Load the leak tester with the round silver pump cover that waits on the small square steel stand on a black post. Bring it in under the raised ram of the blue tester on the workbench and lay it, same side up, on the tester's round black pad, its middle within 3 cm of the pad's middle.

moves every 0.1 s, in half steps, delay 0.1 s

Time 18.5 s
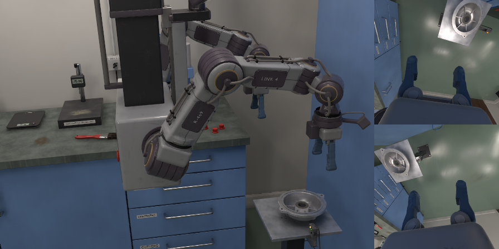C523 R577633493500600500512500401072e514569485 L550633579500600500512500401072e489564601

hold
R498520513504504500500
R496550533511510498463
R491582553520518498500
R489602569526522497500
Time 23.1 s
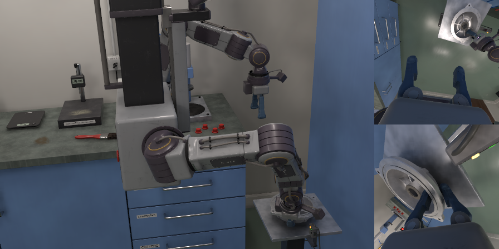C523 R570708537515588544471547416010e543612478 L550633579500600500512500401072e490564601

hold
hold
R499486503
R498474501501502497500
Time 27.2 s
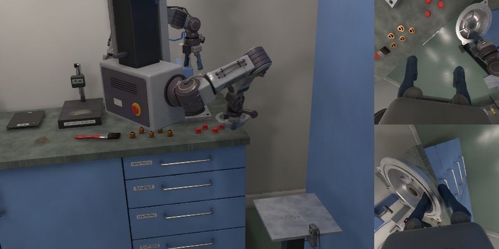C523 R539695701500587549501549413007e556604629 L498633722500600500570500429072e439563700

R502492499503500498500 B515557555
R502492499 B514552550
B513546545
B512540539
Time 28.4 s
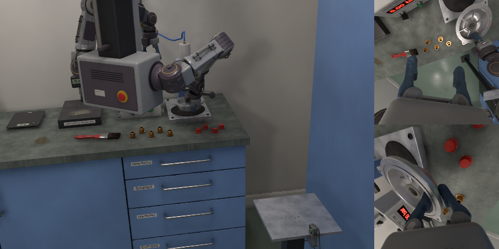C523 R498695754488588547524548416007e530604695 L453633764500600500586500450072e398563730

hold
hold
hold
R498510529505506501500
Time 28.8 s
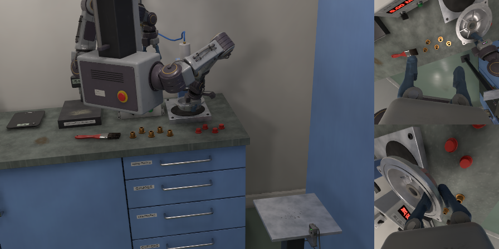C523 R498695754487587547524549416007e531604694 L453633764500600500586500450072e399563730

R494528559505510501500
R490540596507516500500
R489538617509518499500
R488528624509520499500
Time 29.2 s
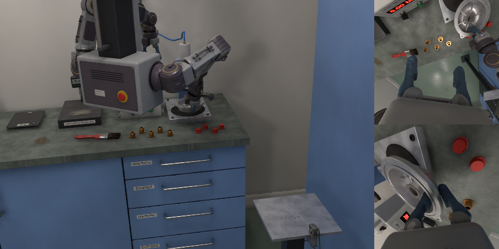C523 R497701764490587548519549415007e527608700 L453633765500600500586500450072e399563730

R487518623509518499500
R489508613510514501500
R488502599510510501500
R491506581
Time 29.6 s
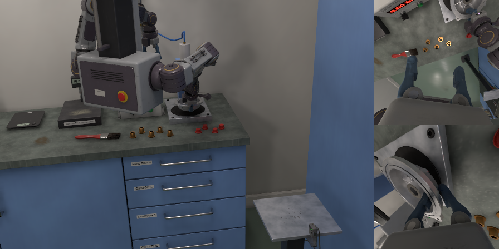C523 R496705782495587549511549414008e516617712 L453633765500600500586500450072e399563730

R495512563
R496520541
R501522525
R503514512
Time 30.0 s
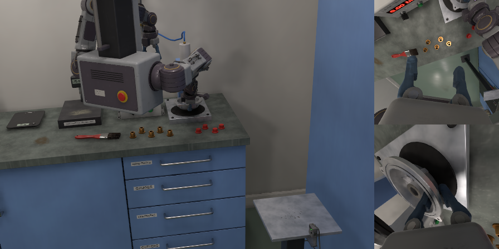C523 R494709791496587550510550414008e508624716 L453633765500600500586500450072e399563730

hold
R504500502
hold
hold
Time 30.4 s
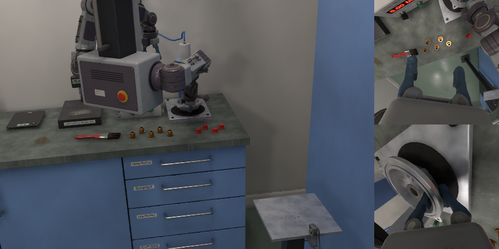C523 R495710792495586551510551415007e507627717 L453633765500600500586500450072e399563730

hold
R502500503498502497527
hold
R502500503
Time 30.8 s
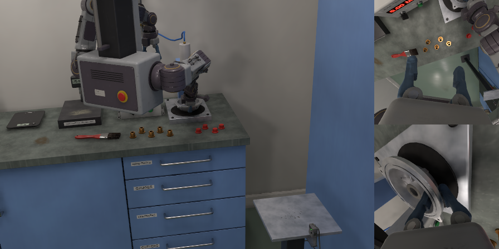C523 R495710792496586551510551414011e507627717 L453633765500600500586500450072e399563730

R500502500500500500500
hold
R501498497
R503482489
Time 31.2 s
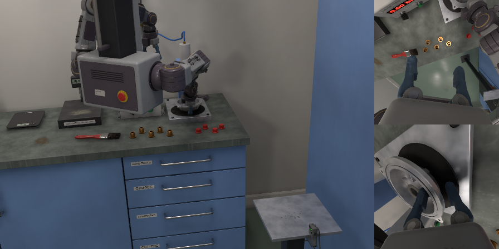C523 R495710792496586550510551414034e507627717 L453633765500600500586500450072e399563730

R502460476
R505432460
R505412444
R507410432
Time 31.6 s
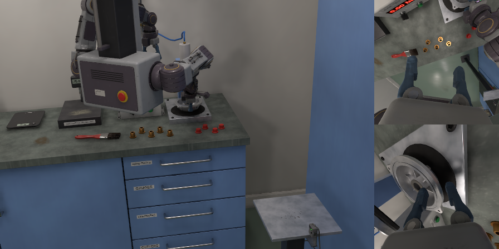C523 R495704789496586551510551415034e510621715 L453633765500600500586500450072e398563730

R506420423
R506438423
R505454428
R502470448
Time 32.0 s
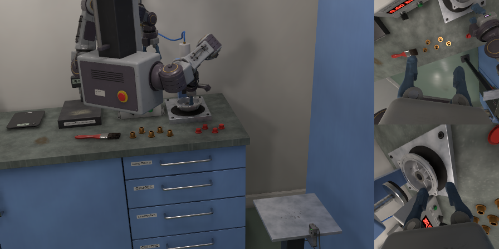C523 R496692777497586551510551415034e518608708 L453633765500600500586500450072e398563730

hold
hold
hold
hold
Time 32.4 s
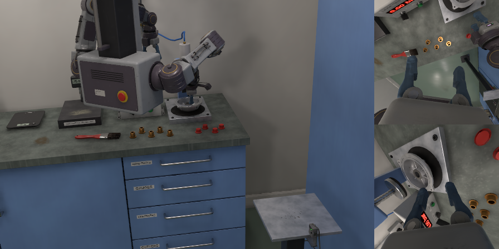C523 R497689772496586551510551414034e522604704 L453633765500600500586500450072e398563730

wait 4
R501500497
hold
hold
R500500500
hold
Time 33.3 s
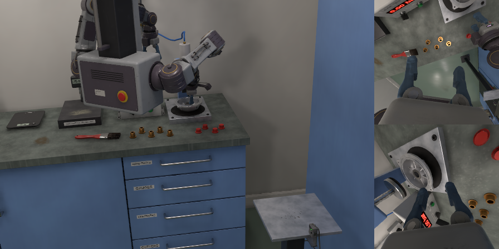C523 R497689772496586551510551414034e522603704 L453633765500600500586500450072e399563730

hold
hold
hold
hold
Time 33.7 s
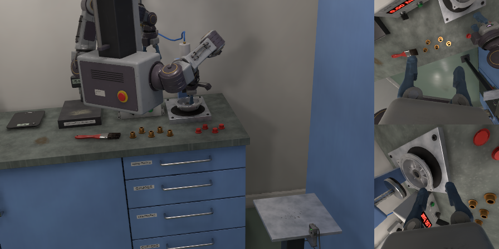C523 R497689772496586551510551414034e522604704 L453633765500600500586500450072e399563730

hold
hold
hold
hold
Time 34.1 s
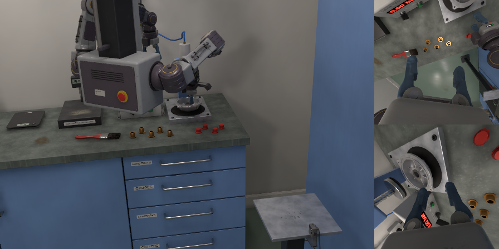C523 R497689772496586551510551414034e522604704 L453633765500600500586500450072e399563730

hold
hold
hold
hold
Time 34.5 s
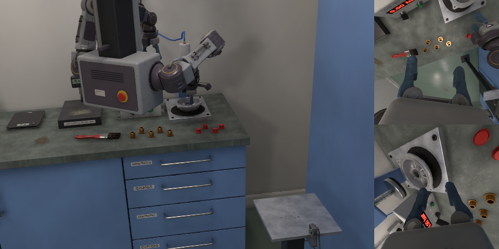C523 R497689772496586551510551414034e522604704 L453633765500600500586500450072e399563730

hold
hold
hold
hold
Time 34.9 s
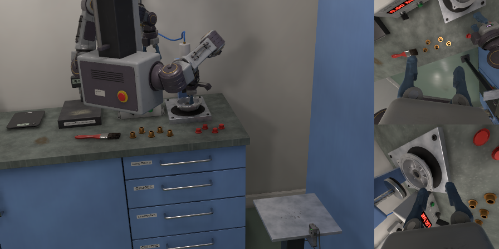C523 R497689772496586551510551414034e522604704 L453633765500600500586500450072e399563730

done
